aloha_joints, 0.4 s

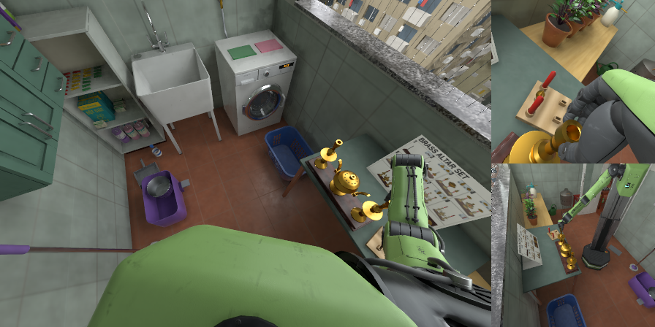R joints 22 36 59 -104 116, 399 -550 303, 0 0 -100, -74 -68 0, 23, tips 15 29 124, 25 67 125, 6 67 124, -10 42 58. Torso joints 941. Base. Camera 114 11 978, 47 9 -88, 18 -98 0
[0.391, 0.623, 1.027, -1.823, 2.033, 0.24, 0.015, 0.029, 0.124, 0.025, 0.067, 0.125, 0.006, 0.067, 0.124, -0.010, 0.042, 0.058, 0.941, 0.000, 0.000, 0.000]

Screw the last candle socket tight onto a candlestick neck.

[0.550, 0.603, 0.773, -1.857, 2.232, 0.30, 0.015, 0.026, 0.124, 0.025, 0.071, 0.126, 0.005, 0.070, 0.124, -0.010, 0.041, 0.060, 0.941, 0.000, 0.000, 0.000]
